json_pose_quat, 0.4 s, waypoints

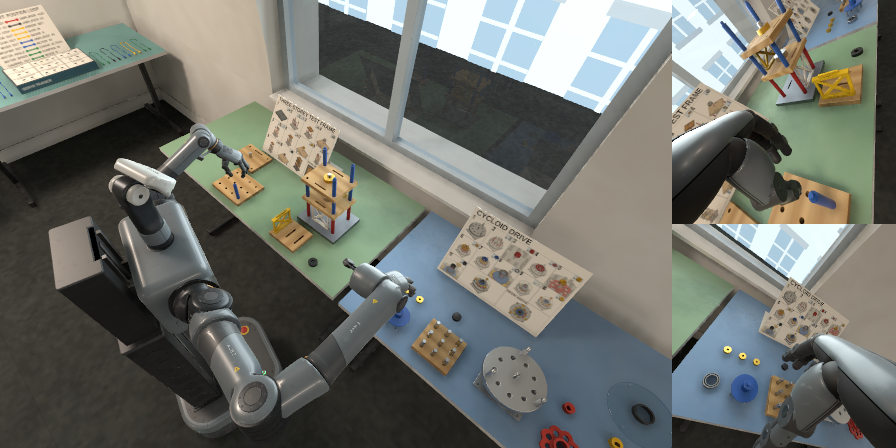R 538 -360 305, 0 0 -100, 100 0 0, 96, tips 17 -13 122, 29 106 123, 6 107 125, -18 107 121. L 382 482 174, 0 0 -100, -87 48 0, 33, tips 17 -22 123, 26 -72 125, 6 -72 124, -13 -40 66. Base. Camera 140 -670 1207, 35 52 -78, 85 -52 3
{"right": {"position": [0.538, -0.360, 0.305], "rotation": [0.000, -0.707, -0.707, 0.000], "gripper": 0.096, "thumb": [0.017, -0.013, 0.122], "index": [0.029, 0.106, 0.123], "middle": [0.006, 0.107, 0.125], "ring": [-0.018, 0.107, 0.121]}, "left": {"position": [0.382, 0.482, 0.174], "rotation": [0.000, -0.508, 0.862, -0.002], "gripper": 0.033, "thumb": [0.017, -0.022, 0.123], "index": [0.026, -0.072, 0.125], "middle": [0.006, -0.072, 0.124], "ring": [-0.013, -0.040, 0.066]}, "base": [0.000, 0.000, 0.000]}

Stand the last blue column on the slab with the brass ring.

{"left": {"position": [0.362, 0.496, 0.128], "rotation": [-0.001, -0.508, 0.861, 0.000], "thumb": [0.017, -0.023, 0.123], "index": [0.026, -0.070, 0.125], "middle": [0.006, -0.071, 0.124]}}
